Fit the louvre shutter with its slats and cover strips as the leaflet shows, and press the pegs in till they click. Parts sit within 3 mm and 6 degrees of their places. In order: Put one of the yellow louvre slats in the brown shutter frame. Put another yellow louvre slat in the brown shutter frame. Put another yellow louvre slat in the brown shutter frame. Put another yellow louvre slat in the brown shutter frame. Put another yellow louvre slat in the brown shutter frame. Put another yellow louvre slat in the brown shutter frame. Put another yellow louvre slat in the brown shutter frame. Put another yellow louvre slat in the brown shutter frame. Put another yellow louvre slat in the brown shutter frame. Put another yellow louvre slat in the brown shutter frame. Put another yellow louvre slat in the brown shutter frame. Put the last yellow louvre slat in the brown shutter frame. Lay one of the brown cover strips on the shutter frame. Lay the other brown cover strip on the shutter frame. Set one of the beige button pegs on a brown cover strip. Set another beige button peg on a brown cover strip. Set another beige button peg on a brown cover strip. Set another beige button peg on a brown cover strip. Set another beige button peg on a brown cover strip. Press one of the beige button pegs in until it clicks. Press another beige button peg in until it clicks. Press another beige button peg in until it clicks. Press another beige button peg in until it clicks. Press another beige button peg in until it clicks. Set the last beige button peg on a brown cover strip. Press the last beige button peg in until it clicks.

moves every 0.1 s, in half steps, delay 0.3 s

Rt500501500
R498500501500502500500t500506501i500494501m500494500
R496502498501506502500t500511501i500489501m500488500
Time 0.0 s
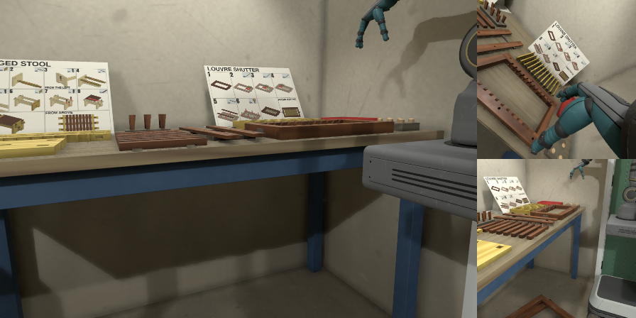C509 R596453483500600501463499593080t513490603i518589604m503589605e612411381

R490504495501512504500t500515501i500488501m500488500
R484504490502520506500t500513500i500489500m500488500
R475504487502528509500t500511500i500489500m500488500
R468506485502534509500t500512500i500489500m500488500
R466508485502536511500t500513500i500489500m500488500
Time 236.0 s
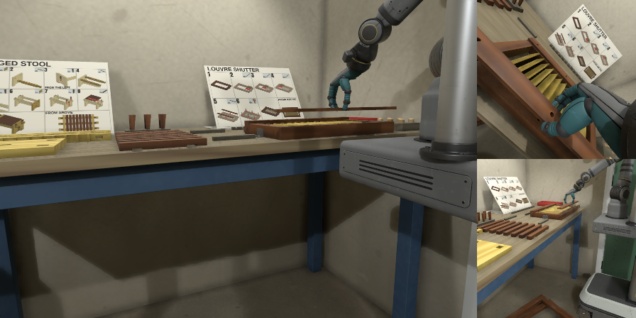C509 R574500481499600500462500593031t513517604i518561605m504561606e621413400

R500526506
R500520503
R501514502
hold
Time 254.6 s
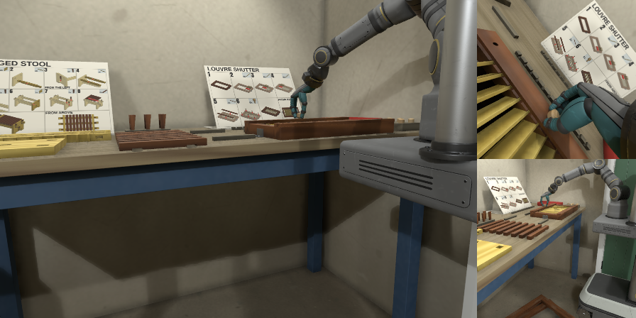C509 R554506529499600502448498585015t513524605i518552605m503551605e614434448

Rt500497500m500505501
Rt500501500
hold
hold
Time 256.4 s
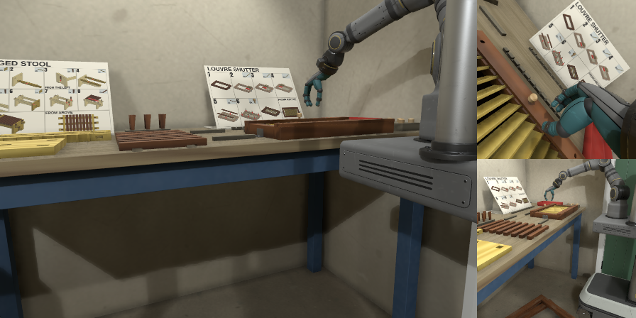C509 R568496528499600503455497589031t513518604i518561605m503561605e621429441

R614506485498532501500
R616506487500534500500
R616504490500534500500
R616504490499534498500
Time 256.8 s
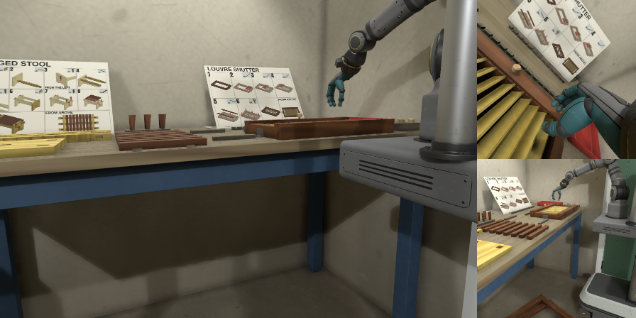C509 R591497526500600502475498597031t513518604i518561605m503561605e626424432

R614504488497532500500
R613504490500532500500
R610506489500532500500e515498484
R597514493500528500500
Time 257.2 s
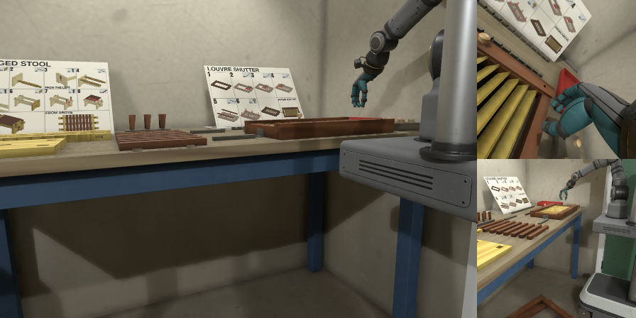C509 R610498524500600502495498600031t513518604i518561605m503561605e627421426

R578526493499522498500
R553538497500514500500
R530544498
R513542499500502500500
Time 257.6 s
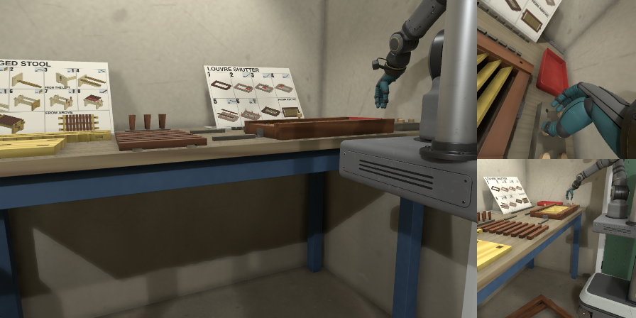C509 R628500522500600502512498599031t513518604i518561605m503561605e629421424

R504536499
R501528502
R501524502
R501516502
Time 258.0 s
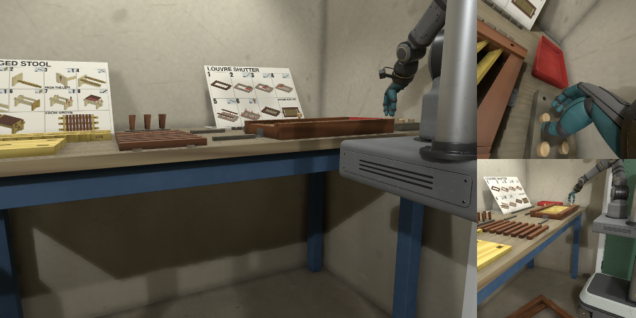C509 R632507522500600502515498599031t513518604i518561605m503561605e630423427

R498510501
R500504500
hold
hold
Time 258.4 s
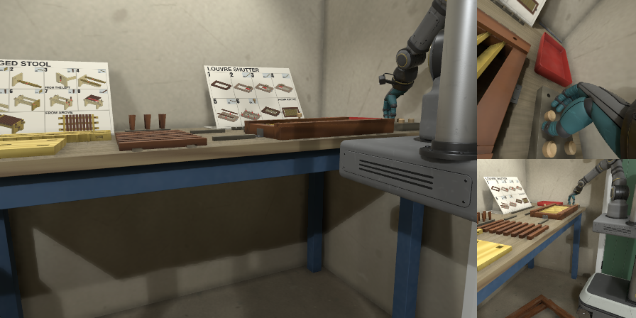C509 R632510522500600502514498599031t513518604i518561605m503561605e630423428

Rt500503500i500497500m500497500
Rt500505500i500495500m500494500
hold
Rt500504500i500495500m500494500
Rt500504500i500495500m500494500
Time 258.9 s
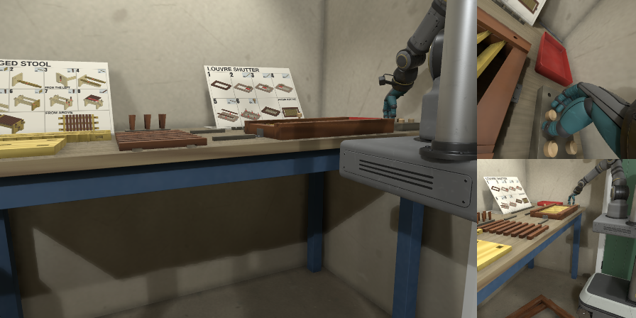C509 R632511522500600502514498599028t513519604i518560605m503560605e630424428

Rt500504500i500495500m500494500
Rt500504500i500495500m500494500
Rt500504500i500495500m500494500
Rt500501500i500499500m500499500
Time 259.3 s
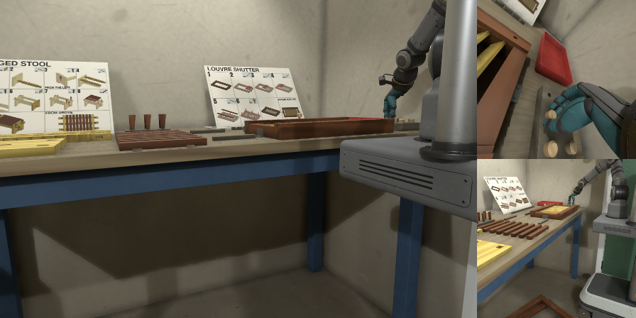C509 R632511522500600502514498599015t513524604i518553605m503551606e630424428

Rt500505499i500497499m501499499
Rt501509497i500496498m501498498
hold
Rt501509497i499494498m500495498
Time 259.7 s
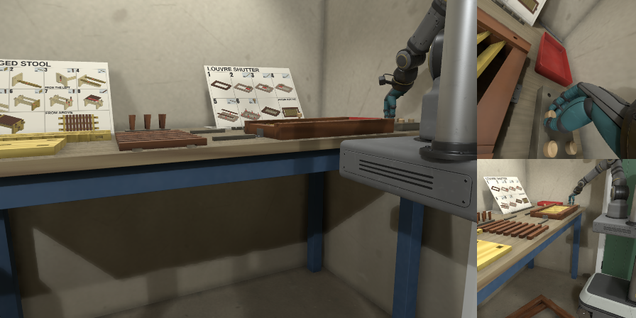C509 R632510522500600502514498599013t513525605i518551606m503549606e630424428

hold
Rt500508498
hold
hold
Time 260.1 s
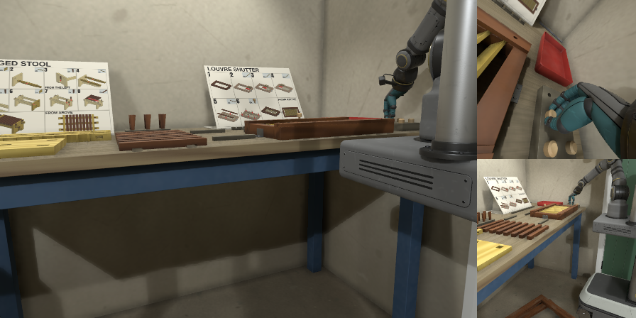C509 R632511522500600502514498599011t513526604i518551605m504549606e630424428

R501496502
R501492502
R501486502
R498482501
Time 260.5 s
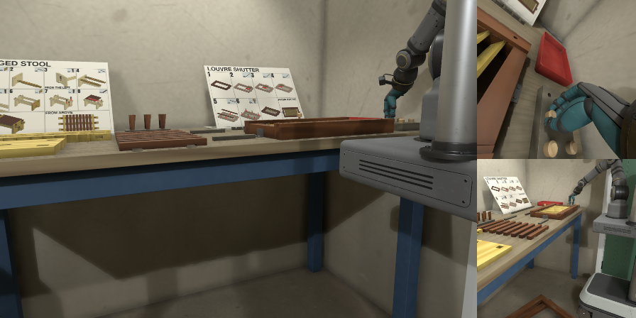C509 R632511522500600502514498599011t513526604i517550605m503548605e630424428

R497478500
R497476500
R500470500
R501464502
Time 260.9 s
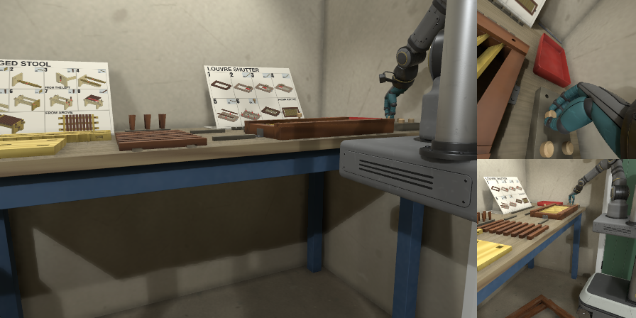C509 R632508522500600502514498599011t513525604i517550605m503548605e630423427

R498456501
R493450501
R476446500
R456448498
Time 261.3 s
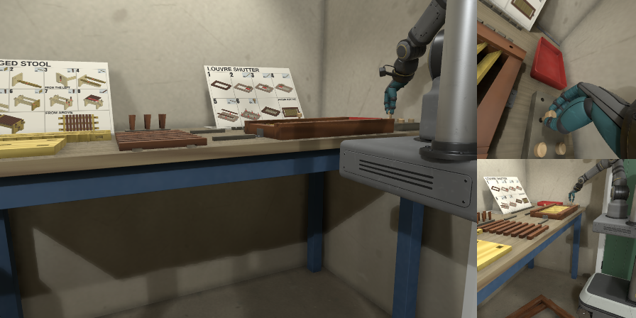C509 R632503522500600502514498599011t513525604i517550605m503548605e630422425

R434458497500496500500
R415472494500490500500e472488490
R401486493498484501500e476490494
R394496491497482500500e476494500
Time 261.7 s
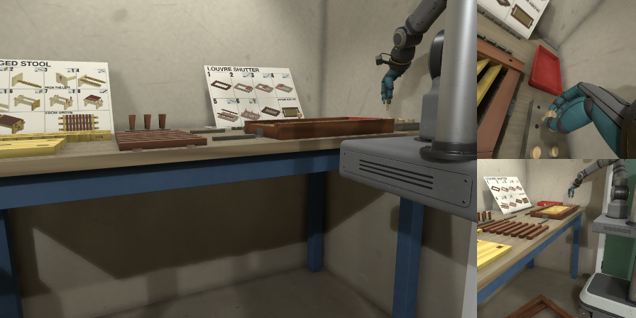C509 R627494522500600502514498599011t513525604i517550605m503548605e628420422

R389502491498480501500e474494504
R387502492500480500500e475496508
R388502493500478500500
R388500496500478500500
